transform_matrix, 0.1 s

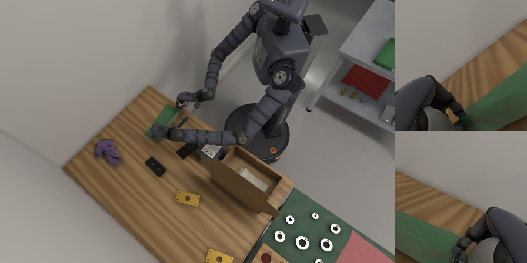R 580 65 66, 46 11 -88, 74 -59 32, 0, tips 13 39 125, 17 52 126, 6 45 64, -10 42 56, -22 41 51. L 712 209 68, 27 -17 -95, -71 63 -31, 0, tips 15 -39 123, 17 -53 124, 7 -45 63, -10 -43 56, -22 -42 51. Base. Camera 530 896 1386, -2 -45 -89, -99 15 -5
right matrix: 0.482 0.745 0.461 0.580 0.802 -0.588 0.110 0.065 0.353 0.316 -0.880 0.066; gripper: 0.000; thumb: 0.013 0.039 0.125; index: 0.017 0.052 0.126; middle: 0.006 0.045 0.064; ring: -0.010 0.042 0.056; little: -0.022 0.041 0.051
left matrix: -0.646 -0.715 0.269 0.712 -0.762 0.625 -0.168 0.209 -0.048 -0.314 -0.948 0.068; gripper: 0.000; thumb: 0.015 -0.039 0.123; index: 0.017 -0.053 0.124; middle: 0.007 -0.045 0.063; ring: -0.010 -0.043 0.056; little: -0.022 -0.042 0.051
base: 0.000 0.000 0.000

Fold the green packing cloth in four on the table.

right matrix: 0.475 0.745 0.469 0.567 0.806 -0.582 0.108 0.077 0.353 0.327 -0.877 0.055; thumb: 0.016 0.051 0.122; index: 0.019 0.043 0.123; ring: -0.010 0.043 0.056; little: -0.021 0.041 0.051
left matrix: -0.645 -0.711 0.278 0.700 -0.763 0.622 -0.178 0.220 -0.047 -0.327 -0.944 0.055; thumb: 0.016 -0.052 0.118; index: 0.019 -0.041 0.119
